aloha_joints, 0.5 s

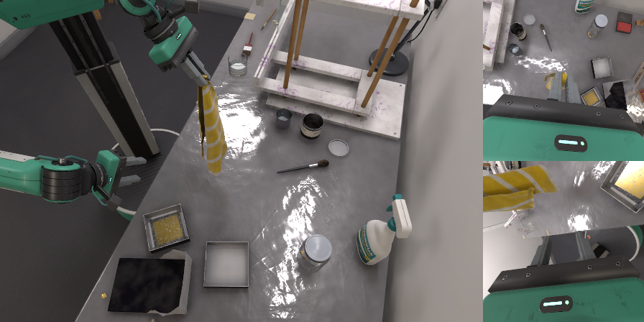R joints 48 21 -63 83 -88 73 16, 546 33 235, -29 64 -71, 37 -61 -70, 45. L joints 106 46 -109 128 67 -97 125, 524 258 449, 39 39 -83, 71 -71 -1, 8. Torso joints 930. Camera 1034 119 948, -47 21 -86, 43 90 -1
[1.850, 0.808, -1.906, 2.231, 1.166, -1.697, 2.188, 0.07, 0.842, 0.375, -1.108, 1.448, -1.544, 1.273, 0.288, 0.41, 0.930]

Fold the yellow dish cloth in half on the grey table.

[1.850, 0.809, -1.906, 2.230, 1.165, -1.697, 2.188, 0.06, 0.843, 0.375, -1.109, 1.448, -1.544, 1.273, 0.288, 0.41, 0.930]
